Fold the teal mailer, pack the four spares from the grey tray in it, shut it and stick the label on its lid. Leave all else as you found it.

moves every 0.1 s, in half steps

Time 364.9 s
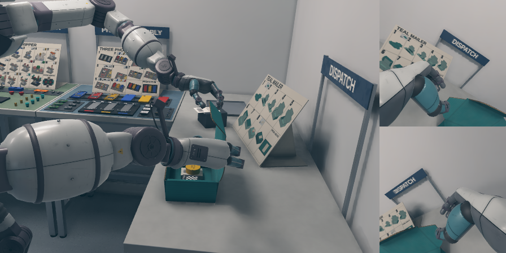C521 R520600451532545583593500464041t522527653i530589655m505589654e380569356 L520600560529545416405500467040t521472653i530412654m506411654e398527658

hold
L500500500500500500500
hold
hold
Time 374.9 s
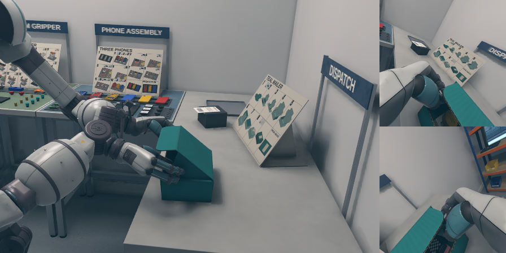C521 R491629481583545533537500407025t523534653i529583655m506576654e370631400 L492628534582545464460500408000t522452653i528433654m506435654e375629621

Rt498495500i500504499m500510500
Rt499499500i500499500m500507501
Rt499501500
Rt500502501m500501501
Rt500502500i501499500
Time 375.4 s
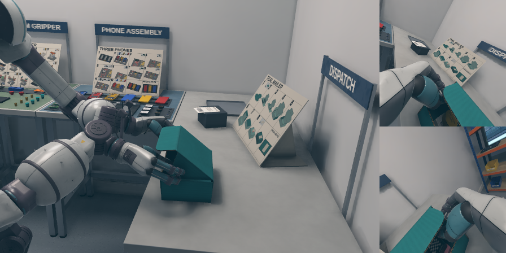C521 R491629481583545533537500407032t522532654i529584654m506584655e370631400 L492628534582545464460500408000t522452653i528433654m506435654e375629621

hold
Ri500499500
hold
hold
R502502499
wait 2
Lt502474489i501516493m501506497
hold
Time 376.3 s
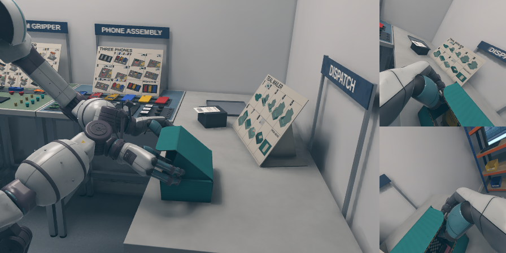C521 R491629481583545533537500407030t522533653i530583654m506583655e369631400 L492628534582545464460500409000t523452653i530433654m506435654e375629621

R497502500t500498500i500502500m500502500
R465502485t500495500i500505500m500505500
R427502467t500492500i500509500m500508500e447494450
R420498436t500490500i500510500m500510500e435478424
